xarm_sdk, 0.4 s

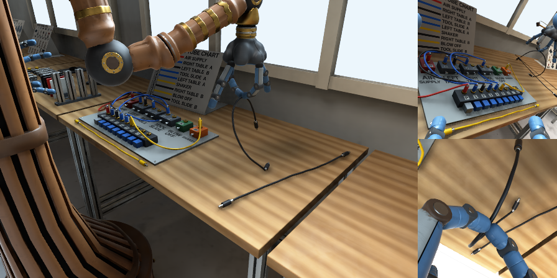R 481 -438 215, 0 0 -100, -6 -100 0, 0, tips 0 -9 165, 121 0 174, 1 9 166, -129 0 171. L 122 296 244, 84 -55 1, -19 -26 95, 195, tips 0 110 179, 110 0 179, 0 -109 179, -109 0 179. Camera -220 -1006 505, 63 64 -44, 72 -70 0
right.set_servo_cartesian([481.3, -437.9, 215.1, -179.7, 0.1, -3.4])
right.set_gripper_position(0)
right.move_thumb(0.0, -8.5, 165.2)
right.move_index(121.2, 0.1, 174.1)
right.move_middle(0.9, 9.1, 165.6)
right.move_ring(-128.9, -0.2, 171.0)
left.set_servo_cartesian([122.5, 296.4, 244.3, 89.1, -18.9, 57.2])
left.set_gripper_position(850)
left.move_thumb(0.0, 109.8, 178.6)
left.move_index(110.1, 0.0, 178.6)
left.move_middle(0.0, -109.4, 179.4)
left.move_ring(-109.3, 0.0, 179.3)

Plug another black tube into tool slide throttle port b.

right.set_servo_cartesian([500.8, -451.3, 206.0, -180.2, -0.4, -18.1])
right.move_thumb(0.0, -1.8, 160.7)
right.move_index(121.1, 0.1, 173.8)
right.move_middle(0.4, -0.2, 159.2)
right.move_ring(-128.6, -0.2, 171.2)
left.set_servo_cartesian([122.7, 296.2, 244.4, 89.1, -18.8, 57.1])
left.move_thumb(0.0, 110.3, 178.7)
left.move_index(110.2, 0.0, 178.5)
left.move_middle(0.0, -109.8, 179.2)
left.move_ring(-109.9, 0.0, 179.5)
